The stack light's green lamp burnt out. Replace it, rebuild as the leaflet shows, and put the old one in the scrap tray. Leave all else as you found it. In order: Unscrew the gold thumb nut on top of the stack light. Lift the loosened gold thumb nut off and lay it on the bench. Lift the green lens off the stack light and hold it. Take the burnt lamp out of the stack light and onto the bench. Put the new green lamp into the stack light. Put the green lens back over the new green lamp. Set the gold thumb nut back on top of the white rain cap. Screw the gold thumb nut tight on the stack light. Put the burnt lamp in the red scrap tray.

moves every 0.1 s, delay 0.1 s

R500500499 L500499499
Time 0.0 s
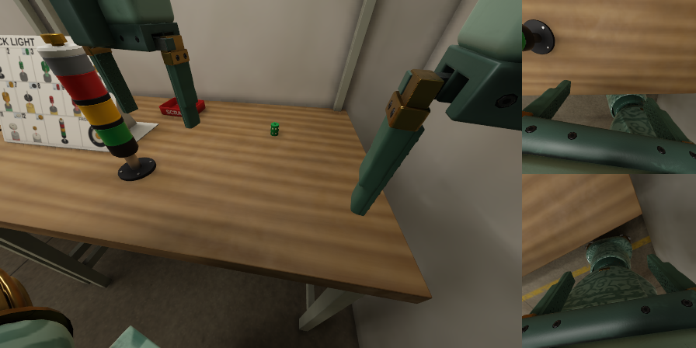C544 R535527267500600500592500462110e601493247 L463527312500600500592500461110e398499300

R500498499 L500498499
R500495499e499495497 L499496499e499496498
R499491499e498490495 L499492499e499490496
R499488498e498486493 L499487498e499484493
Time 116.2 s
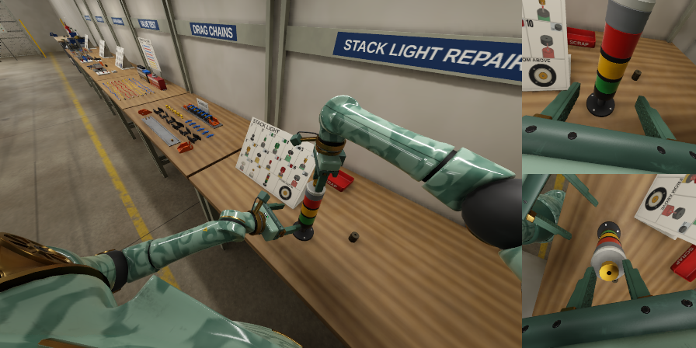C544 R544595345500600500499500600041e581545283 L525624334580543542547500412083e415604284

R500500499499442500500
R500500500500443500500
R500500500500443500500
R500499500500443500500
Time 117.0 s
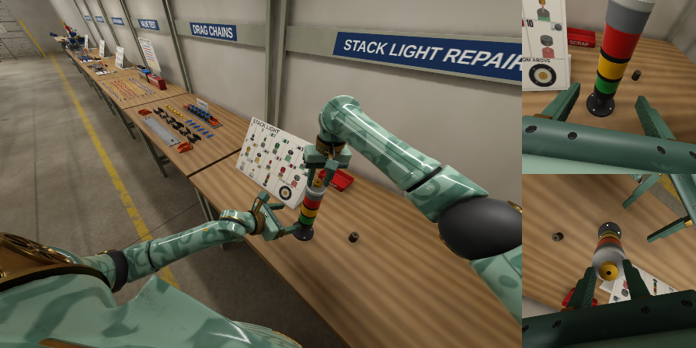C544 R544595345500600500401500489041e578554283 L525624334580543542547500412083e415604284

R500500500500443500500
R500500500500447500500
R500500499500467500500
R500499500500488500500
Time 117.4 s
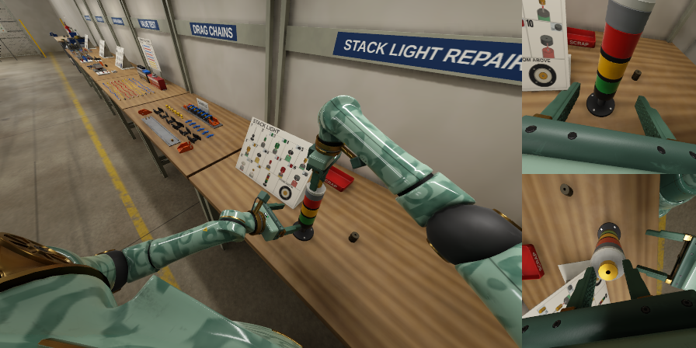C544 R544595345500600500441500419041e576558282 L525624334580543542547500412083e415604284

hold
R500500499500500500460
R500500499
hold
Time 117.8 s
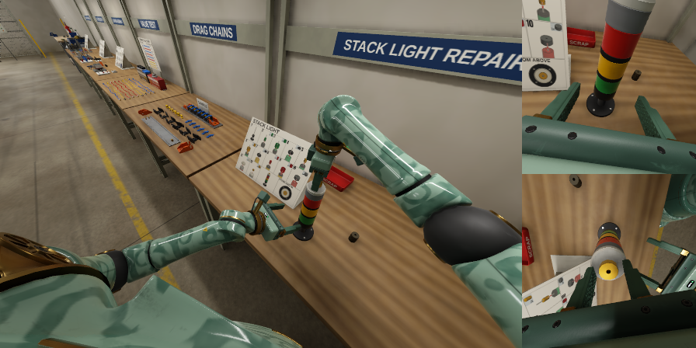C544 R544595345500600500451500413036e576558282 L525624334580543542547500412083e415604284

hold
R499500499500504500500
R499500499500524500500
R499500499500545500500
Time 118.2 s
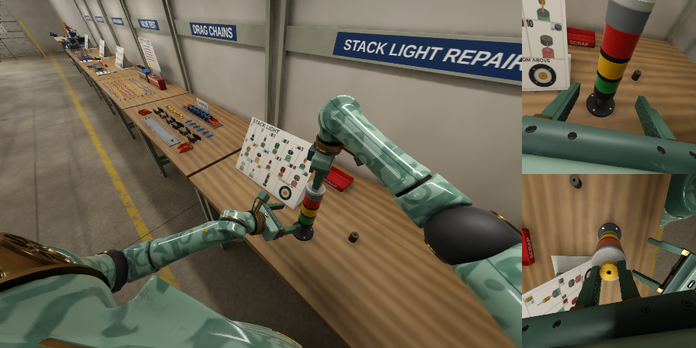C544 R544595345501600500449501414025e576558282 L525624334580543542547500412083e415604284

R499500499500555500500
R499500499501557500500
R499500499501557500500
R499500499501557500500
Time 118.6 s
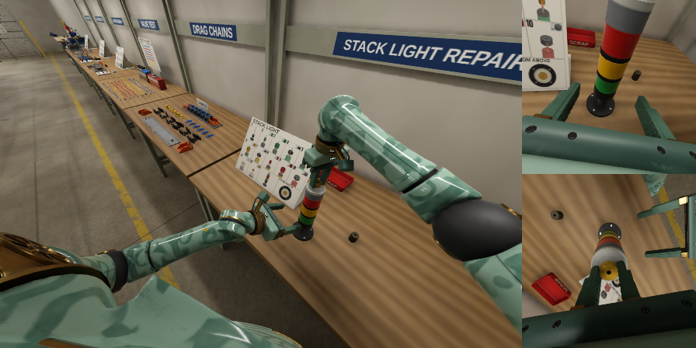C544 R544595345500600500405500470025e578554283 L525624334580543542547500412083e415605284

R499500499501557500500
R499500499501557500500
R499500499501557499500
R499500499501557499500
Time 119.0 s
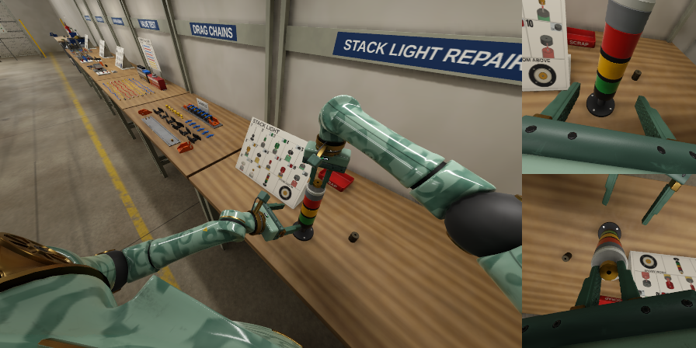C544 R544595345500600500414500551025e580550283 L525624334580543542547500412083e415604284

R499500499501557499500
R499500499500557500500
R499500499501557500500
R499500499501557499500
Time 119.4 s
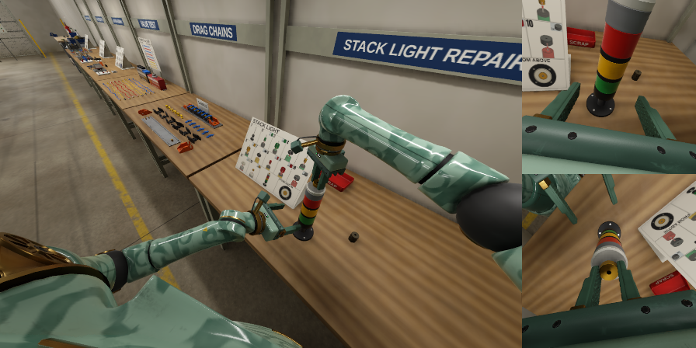C544 R544595345500600500480500598025e581546283 L525624334580543542547500412083e415604284

R499500499501557500500
R500500499501557500500
R500500499501556500500
R500500499501557499500e501485499
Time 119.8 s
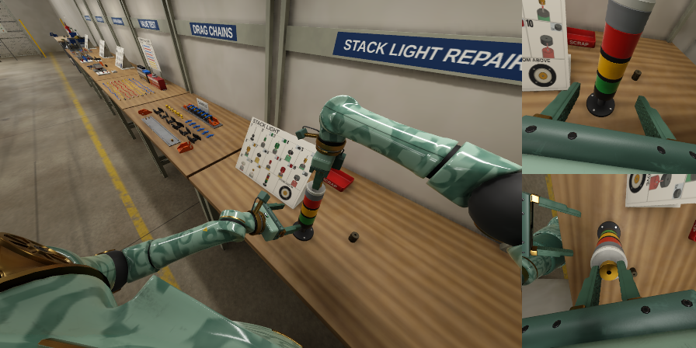C544 R544595345500600500559500580025e582542283 L525624334580543542547500412083e415604284

R500500500501558499500
R500500500501557499500
R500500500501557499500
R500500499501556499500
